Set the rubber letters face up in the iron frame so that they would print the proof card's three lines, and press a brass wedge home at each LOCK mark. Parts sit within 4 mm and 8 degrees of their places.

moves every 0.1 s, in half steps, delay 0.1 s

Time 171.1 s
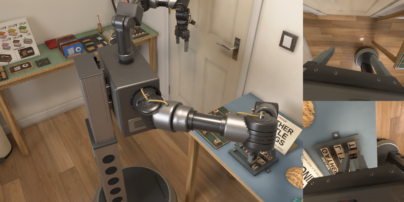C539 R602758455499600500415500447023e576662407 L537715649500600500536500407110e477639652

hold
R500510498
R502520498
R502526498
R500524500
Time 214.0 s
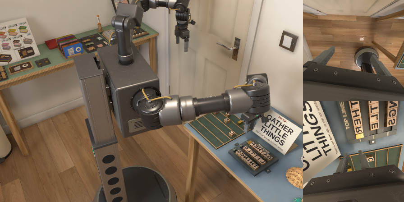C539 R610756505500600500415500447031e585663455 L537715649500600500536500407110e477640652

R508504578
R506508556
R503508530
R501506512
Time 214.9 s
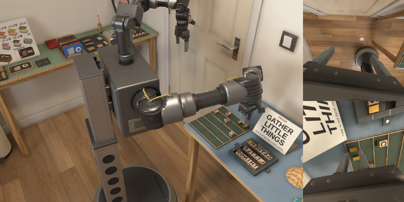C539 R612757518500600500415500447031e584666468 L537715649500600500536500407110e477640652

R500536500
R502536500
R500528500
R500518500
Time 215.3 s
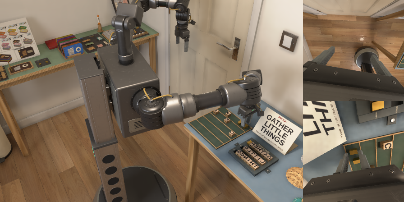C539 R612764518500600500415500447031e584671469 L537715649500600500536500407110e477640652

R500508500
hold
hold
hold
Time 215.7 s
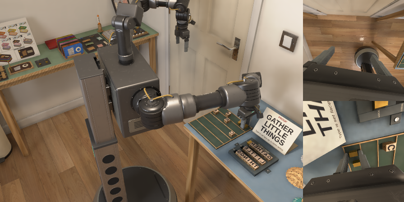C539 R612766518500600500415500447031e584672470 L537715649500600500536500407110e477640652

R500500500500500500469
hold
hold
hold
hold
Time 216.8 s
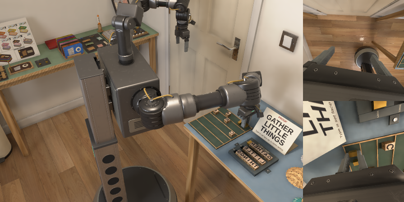C539 R612763518500600500415500447023e584669469 L537715649500600500536500407110e477640652

R492452477
R481466448
R469486413
R460496385
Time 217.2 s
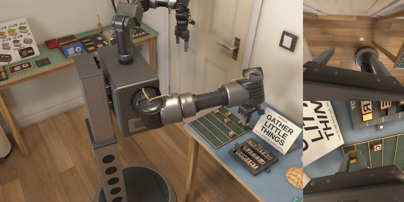C539 R608756508501600500415500447023e585663456 L537716649500600500536500407110e477640652

R455500374
R458502386e492494382
R467506411e489496411
R478510442e491498447
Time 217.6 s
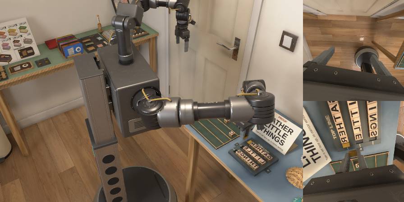C539 R600756485501600500415501447023e584662432 L537715649500600500536500407110e477639652

R489512473e496502476
R499508492e499504492
hold
R500500500
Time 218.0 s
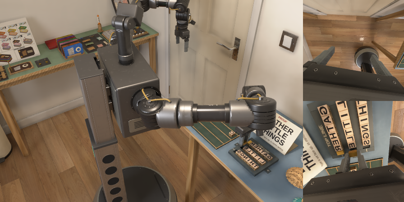C539 R599758482500600500415500447023e584662429 L537715649500600500536500407110e477640652

hold
hold
R500510500
R500520498
R500526498
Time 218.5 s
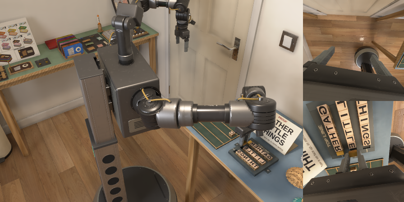C539 R599760482500600500415500447023e584664429 L537715649500600500536500407110e477640652

R500524500
R500522500
R500518500
R500516500
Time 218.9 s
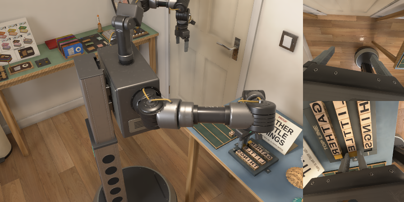C539 R599765482500600500415500447023e584667430 L537715649500600500536500407110e477640652

R500514500
R500506500
R500504498
R500502498
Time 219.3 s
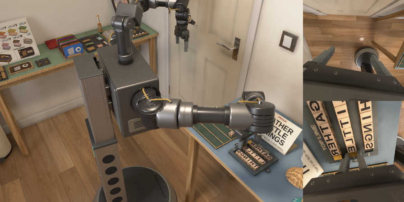C539 R599765482500600500415500447023e584668430 L537715649500600500536500407110e477640652

hold
hold
R500502498500500500514
R500502498500500500508
hold
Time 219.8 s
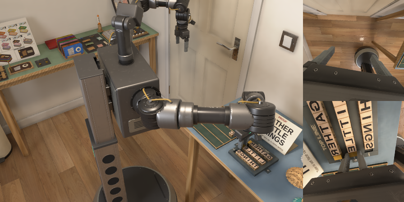C539 R599765482500600500415500447026e584668430 L537715649500600500536500407110e477640652

hold
hold
R500496500
R500490500
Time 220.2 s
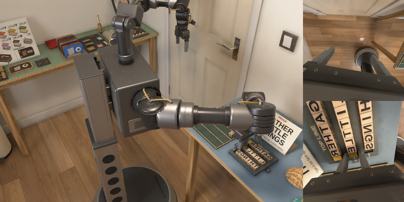C539 R599766482500600500415500447031e584668430 L537715649500600500536500407110e477640652

R500474502
R501458506
R504454522
R506460542500498500500
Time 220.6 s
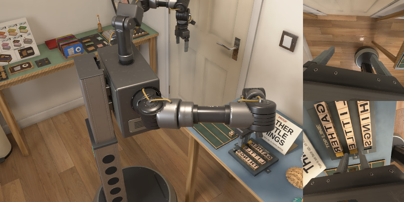C539 R599758483500600500415500447031e584664430 L537715649500600500536500407110e477640652

R511478571500496500500
R515492593500496500500e509494592
R517500605500494500500e505496610
R517500607500494500500
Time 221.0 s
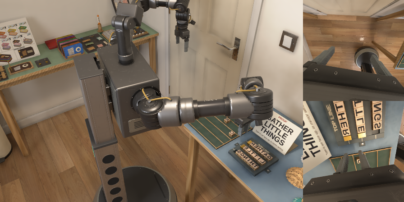C539 R602756501500600500417500444031e586661447 L537715649500600500536500407110e477639652

R517500605500494500500
R516500603
R515504585500496498500
R510508561
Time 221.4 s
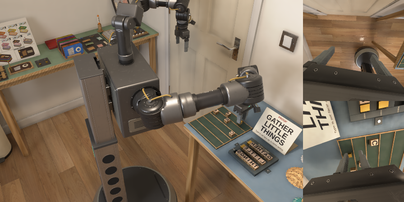C539 R605756521500600500419500441031e583664469 L537715649500600500536500407110e477640652

R505508532
R501506512502500500500
hold
hold
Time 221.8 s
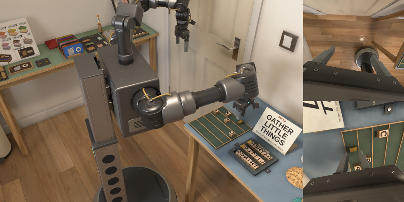C539 R606757526500600500419500441031e582665474 L537715649500600500536500407110e477640652

hold
hold
R500512500500498500500
R500526500
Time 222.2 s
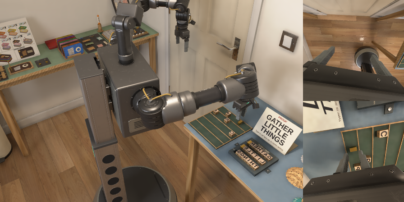C539 R606758526500600500420500440031e583666474 L537715649500600500536500407110e477640652

R500536498
R500536500
R500528500
R500518500
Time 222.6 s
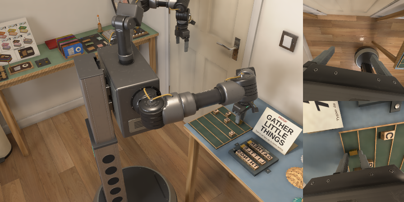C539 R606765526500600500420500440031e583670475 L537715649500600500536500407110e477640652

R500508500
hold
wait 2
R500500500500500500469
hold
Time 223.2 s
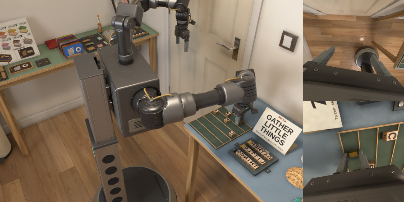C539 R606766526500600500420500440031e583671475 L537715649500600500536500407110e477640652

hold
hold
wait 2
R500498498
R500494498
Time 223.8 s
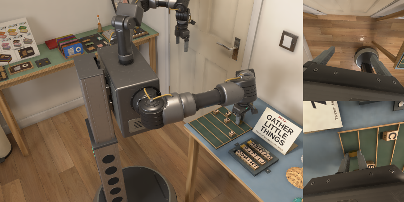C539 R606766526500600500420500440023e583671475 L537715649500600500536500407110e477640652

R500482500
R500464500
R497452492
R492452477
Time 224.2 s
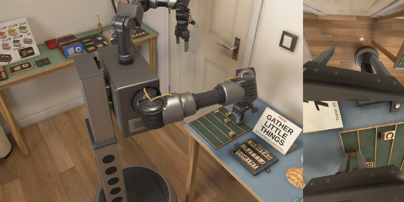C539 R606761526500600500420500440023e583667473 L537715649500600500536500407110e477640652

R483466447500502500500e510464441
R471484412500506500500
R462496385500506502500
R457500372500506502500
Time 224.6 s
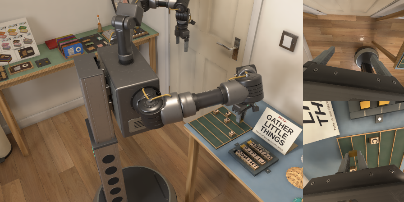C539 R601756513501600500419501442023e585662455 L537715649500600500536500407110e477640652

R456500368500506502500
R455500370498506500500
R460504385498506500500e483496393
R469508411
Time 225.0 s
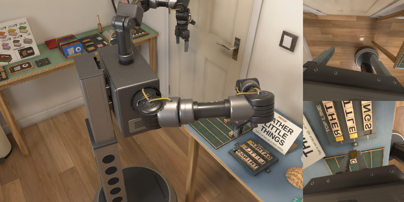C539 R592756486501600500416501445023e584662429 L537715649500600500536500407110e477640652

R480510442500502502500
R489510471
R497508492
hold
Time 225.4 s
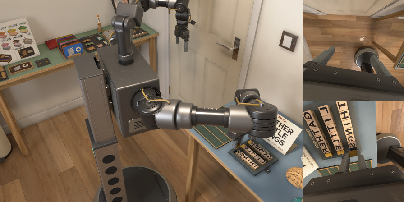C539 R589758476500600501415500447023e582663421 L537715649500600500536500407110e477640652

hold
hold
hold
R500508498
R500518498
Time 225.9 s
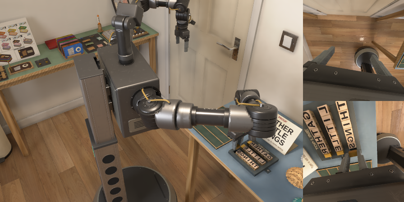C539 R589758476500600500415500447023e582663421 L537715649500600500536500407110e477640652

R500526500
R500526500
R500522500
R500520500
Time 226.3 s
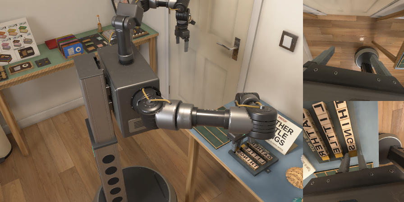C539 R589763476500600500415500447023e582667422 L537715649500600500536500407110e477640652

R500516500
R500512500
hold
R500504498
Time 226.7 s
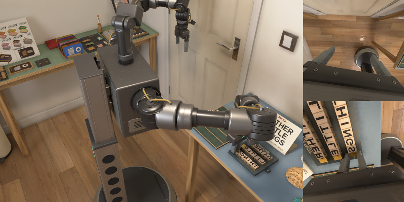C539 R589765476500600500415500447023e583668422 L537715649500600500536500407110e477640652

R500502498
hold
hold
R500500500
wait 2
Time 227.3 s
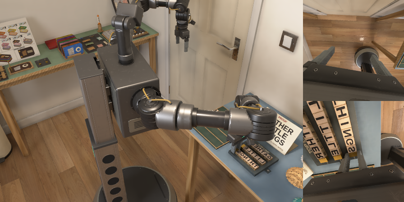C539 R589765476500600500415500447023e583668422 L537715649500600500536500407110e477640652

hold
R500500500500500500517
hold
hold
hold
